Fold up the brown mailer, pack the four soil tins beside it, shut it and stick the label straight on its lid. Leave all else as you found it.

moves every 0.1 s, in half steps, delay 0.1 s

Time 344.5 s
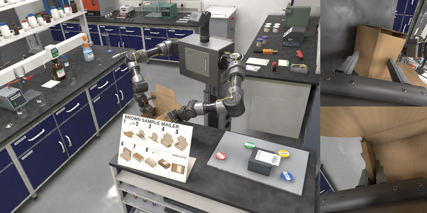C533 R456774645521594528567507426012e434674677 L487762605450567554454426549073e578697544

L499510501488500489500
L499510501488500489497
L499508501488500489496
L500508500490500488496
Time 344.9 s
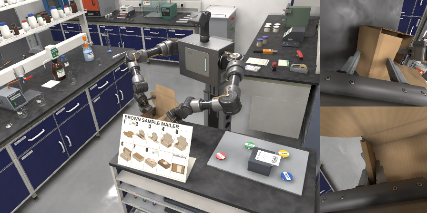C533 R456774645521594528567507426012e434674677 L487763606454574549449433554062e573694545

L500508500490500490496
L499508499490500490496
L500508497488500489496
L500506497488500489500
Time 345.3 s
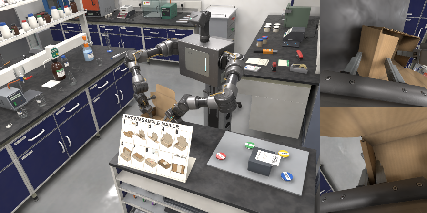C533 R456774645521594528567507426012e434674677 L487765606460581543445441559061e568691547

L500506500490500490496
L501506499490500490496
L501506499488500489500
L501506499488500489496e465476514
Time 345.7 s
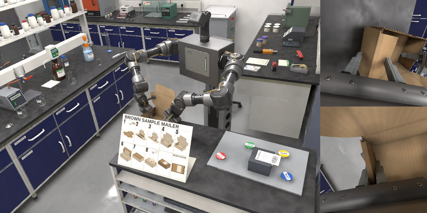C533 R456774645521594528567507426012e434674677 L487765606465586537441449563051e562688548

L501506499488500489496
L501506499490500490500
L503508497491500489496
L503506497490500488496
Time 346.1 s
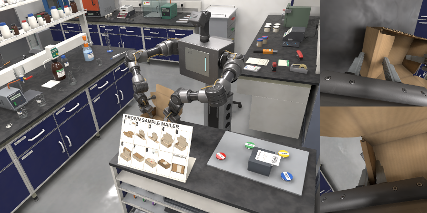C533 R456774645521594528567507426012e435674677 L487766606471591530438458566045e556684551

L501506496488500489496
L503506497488500489496
L503506497490500490496
L503506497488500489496
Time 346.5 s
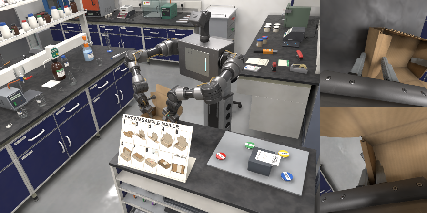C533 R457774645521594528567507426012e435674677 L487767605478595523435468569037e550681554

L501506496488500489496
L501506496490500488500
L504506496491500489496
L503504497490500490500
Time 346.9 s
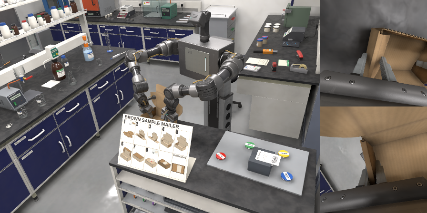C533 R457774645521594528567507426012e435674677 L488768605485598516433478571030e544678558

L503504497491500492496
L503504497494500495500
L503504497496500496496
hold
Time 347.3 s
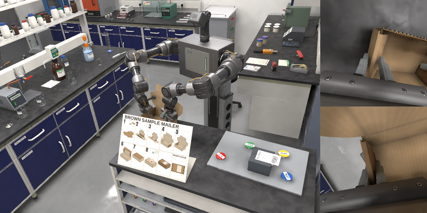C533 R457774645521594528567507426012e435674677 L488768604490599511433485572023e540677561

L501502499499500499497
hold
hold
hold
L500502500499500499496
